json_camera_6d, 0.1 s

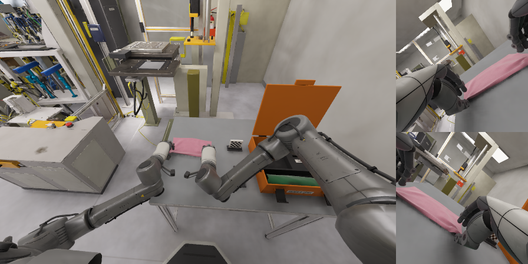R 44 128 720, 6 27 96, 11 -96 26, 27, tips 15 29 134, 24 72 136, 7 72 135, -11 72 131. L -151 110 739, 6 28 96, -11 96 -27, 18, tips 16 -34 134, 25 -69 135, 6 -68 135, -11 -65 131. Base. Camera 1449, 0 -71 -70
{"right": {"position": [0.044, 0.128, 0.720], "rotation": [-0.992, -0.095, 0.086, 0.115, -0.958, 0.263], "gripper": 0.027, "thumb": [0.015, 0.029, 0.134], "index": [0.024, 0.072, 0.136], "middle": [0.007, 0.072, 0.135], "ring": [-0.011, 0.072, 0.131]}, "left": {"position": [-0.151, 0.110, 0.739], "rotation": [0.992, 0.091, -0.092, -0.113, 0.957, -0.268], "gripper": 0.018, "thumb": [0.016, -0.034, 0.134], "index": [0.025, -0.069, 0.135], "middle": [0.006, -0.068, 0.135], "ring": [-0.011, -0.065, 0.131]}, "base": [0.000, 0.000, 0.000]}

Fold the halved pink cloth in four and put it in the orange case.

{"right": {"position": [0.042, 0.123, 0.700], "rotation": [-0.996, -0.061, 0.071, 0.078, -0.959, 0.273], "gripper": 0.027, "thumb": [0.015, 0.028, 0.134], "index": [0.024, 0.073, 0.136], "middle": [0.007, 0.074, 0.135], "ring": [-0.011, 0.074, 0.131]}, "left": {"position": [-0.152, 0.109, 0.726], "rotation": [0.992, 0.091, -0.092, -0.113, 0.957, -0.269], "gripper": 0.028, "thumb": [0.015, -0.029, 0.134], "index": [0.025, -0.072, 0.135], "middle": [0.006, -0.073, 0.135], "ring": [-0.011, -0.072, 0.131]}, "base": [0.000, 0.000, 0.000]}
